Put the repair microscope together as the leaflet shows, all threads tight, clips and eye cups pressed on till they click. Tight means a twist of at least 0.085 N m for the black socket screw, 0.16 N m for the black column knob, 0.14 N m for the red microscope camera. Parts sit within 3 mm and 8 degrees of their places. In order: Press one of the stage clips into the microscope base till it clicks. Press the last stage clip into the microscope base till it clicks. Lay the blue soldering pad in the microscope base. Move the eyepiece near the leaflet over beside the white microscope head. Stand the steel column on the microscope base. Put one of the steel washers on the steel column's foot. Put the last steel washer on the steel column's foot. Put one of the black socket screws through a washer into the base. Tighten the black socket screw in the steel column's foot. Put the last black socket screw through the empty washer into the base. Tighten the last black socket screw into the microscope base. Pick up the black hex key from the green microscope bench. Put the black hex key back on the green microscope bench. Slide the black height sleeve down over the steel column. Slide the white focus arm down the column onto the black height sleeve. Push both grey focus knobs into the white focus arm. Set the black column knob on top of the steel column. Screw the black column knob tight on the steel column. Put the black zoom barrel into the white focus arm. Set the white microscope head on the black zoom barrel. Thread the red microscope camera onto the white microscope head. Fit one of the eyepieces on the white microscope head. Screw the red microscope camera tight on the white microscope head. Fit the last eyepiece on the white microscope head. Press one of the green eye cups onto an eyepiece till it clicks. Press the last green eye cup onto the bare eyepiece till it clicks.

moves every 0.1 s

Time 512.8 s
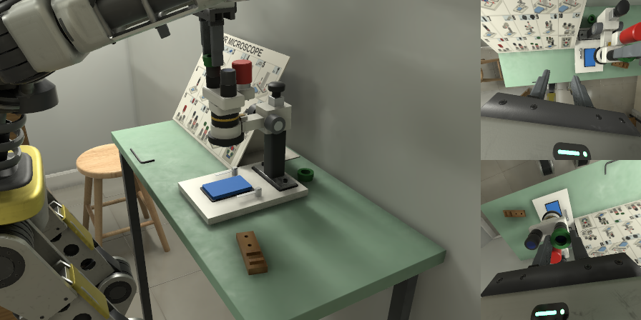C526 R486552455501600501457500590035e501504384 L459544484534594507521500402043e420497549

hold
hold
R500501500
R500502500
R500502500
R500503500
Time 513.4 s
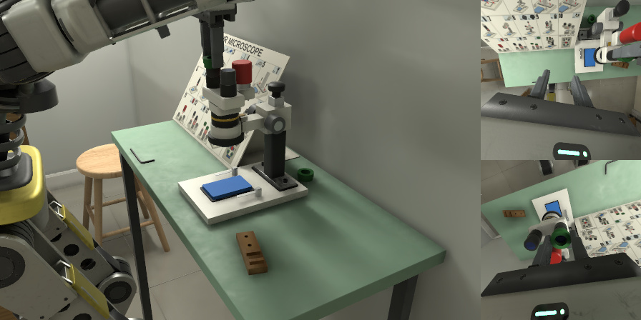C526 R486553455501600501457500590035e501504384 L459544484534594507521500402043e420497549

hold
R500503501
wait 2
R500504500
R500505500
R501506500
R501507500
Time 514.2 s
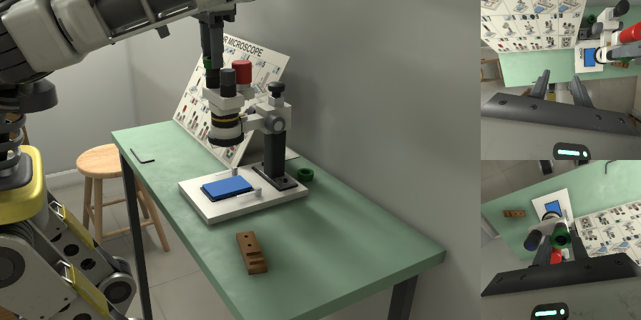C526 R486553455501600501457500590035e501504384 L459544484534594507521500402043e420497549

hold
hold
R501508500
R501509500
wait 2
R501507500
R501504500
R500502500
R500500499
R500498500
